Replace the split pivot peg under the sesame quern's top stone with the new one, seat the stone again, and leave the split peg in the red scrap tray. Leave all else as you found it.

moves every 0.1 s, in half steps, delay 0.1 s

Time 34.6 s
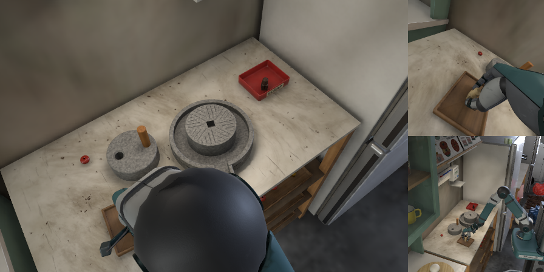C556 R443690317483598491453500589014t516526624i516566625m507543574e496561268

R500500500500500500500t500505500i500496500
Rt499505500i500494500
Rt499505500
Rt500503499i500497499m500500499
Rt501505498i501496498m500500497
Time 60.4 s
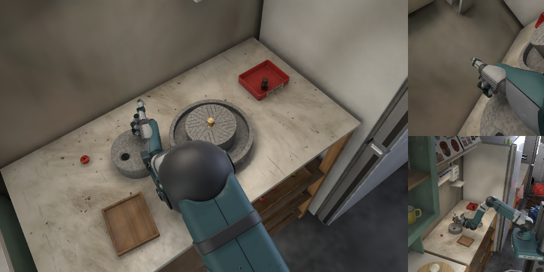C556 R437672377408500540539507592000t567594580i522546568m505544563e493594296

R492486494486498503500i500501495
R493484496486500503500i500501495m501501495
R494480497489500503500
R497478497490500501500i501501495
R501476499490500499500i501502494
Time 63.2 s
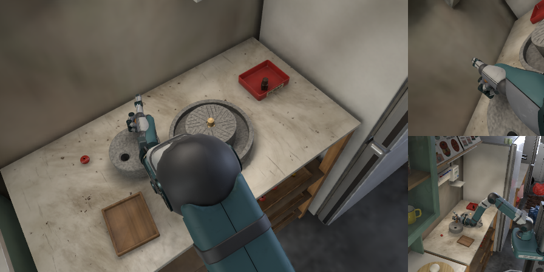C556 R436666376408501539539523589000t566595580i521539562m504542560e494584292

R504470499
R507452499
R508438497
R513422501494502494500
R521414507493504496500
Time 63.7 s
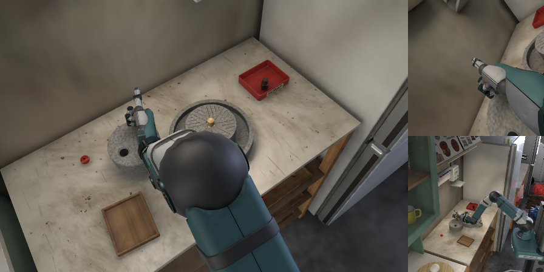C556 R436658376408501540539522589000t566595580i521539562m504542560e496579289

R542420514493508496500
R564436521493510496500
R579454526493514496500
R586468527493514496500
R589476527493516496500
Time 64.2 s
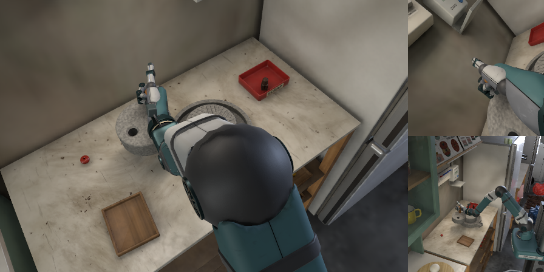C556 R449642381412501547546524586000t566595580i522538561m504542560e505567283

R593482526493516496500
R595486527493516496500
R593490528492518497500
R592490527492516497500
R589490524492516497500
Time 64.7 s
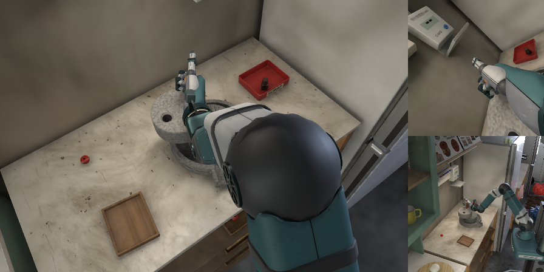C556 R473639389420501559558525578000t566595580i522538561m504542560e514564283

R578494519492514497500
R564500513492512497500
R544504507492508497500
R530506504
R516500501493504499500
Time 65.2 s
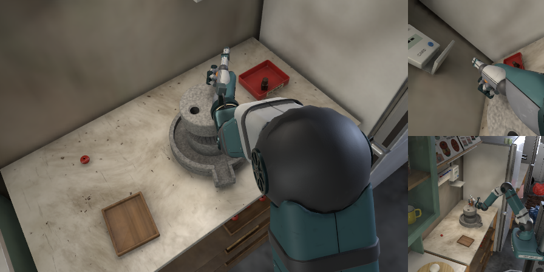C556 R491640394426502568566526571000t565595580i521538561m504542560e520564285

hold
hold
hold
hold
hold
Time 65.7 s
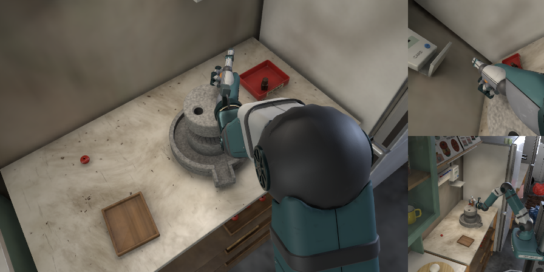C556 R493641394427501569566526570000t565595580i521538561m504542560e521565286

hold
R501494496492500500500
R500498492490500501500
R499500490489500500500
R499500493
R500500494
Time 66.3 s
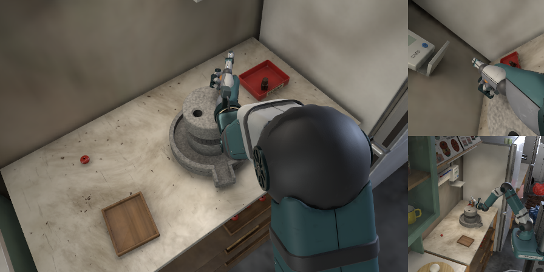C556 R492642393427501569566529569000t565595580i521538561m504542560e521565286

R501502496
R500504497493500499500
R500504497
R500502497
R501502496
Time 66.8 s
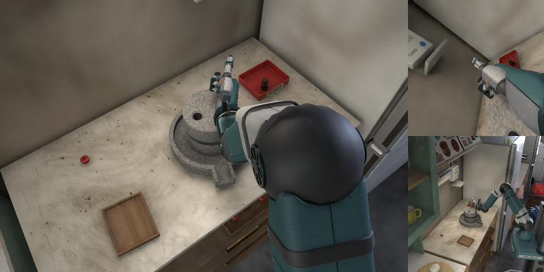C556 R492645393427501568566529570000t565595580i521538561m504542560e520566287

R501506496
R500510497
R499492499492500497500
R500492497492500500500
hold
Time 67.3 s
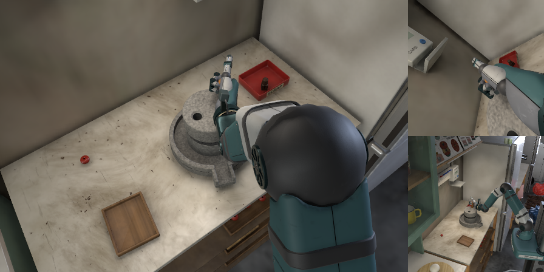C556 R492645393427503568566528570000t565595580i522538561m504542560e520566287

hold
hold
hold
R504488499493502501500
R504482499
R503476497
